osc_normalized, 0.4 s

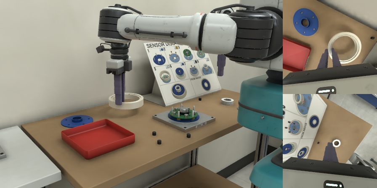R 458 -281 972, 0 0 -100, -95 -30 0, 0. L 577 193 908, 0 1 -100, 52 -85 0, 15. Base. Camera -253 765 1236, 74 -61 -29, -63 -77 0

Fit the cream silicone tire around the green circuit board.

[0.000, 0.000, 0.000, 0.000, 0.000, 0.000, 1.00, -0.390, -0.231, 0.174, 0.000, 0.004, 0.181, 1.00, 0.000, 0.000, 0.000]
